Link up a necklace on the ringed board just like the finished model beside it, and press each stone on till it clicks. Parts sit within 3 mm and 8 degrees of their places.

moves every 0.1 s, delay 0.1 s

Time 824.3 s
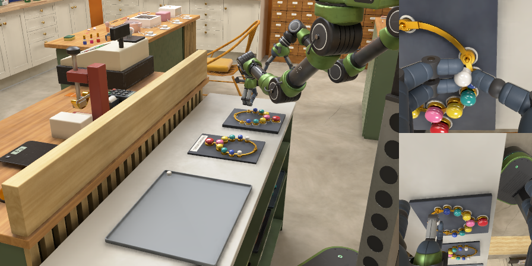C524 R597652779492597475595500468126t500425646i512574647m488574647e658630716 L560681745496600493551508586007t500513629i512489630m488488631e583631651

hold
L499499498
hold
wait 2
L500500499
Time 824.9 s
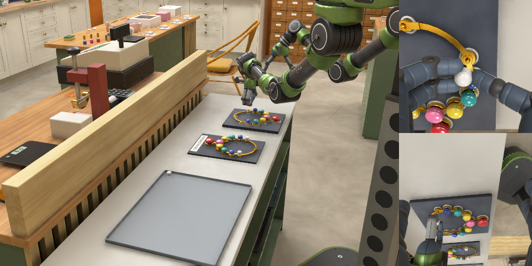C524 R597652779492597475595500468126t500425646i512574647m488574647e658630716 L560681745496600494551508586007t500513629i512489630m488488631e583631651

L500502499
L500505500
L500507500
L500508501
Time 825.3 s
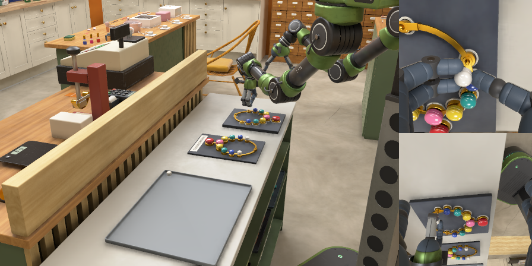C524 R597652779492597475595500468126t500425646i512574647m488574647e658630716 L559683745496600493550508586007t500513629i512489630m488488631e582630652

L500508500
L500507500
L500507499
L500505498
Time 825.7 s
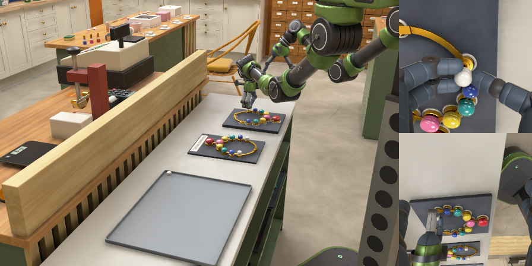C524 R597652779492597475595500468126t500425646i512574647m488574647e658630716 L559686745496600493551508586007t500513629i512489630m488488631e582630652

L500503498
hold
hold
hold
hold
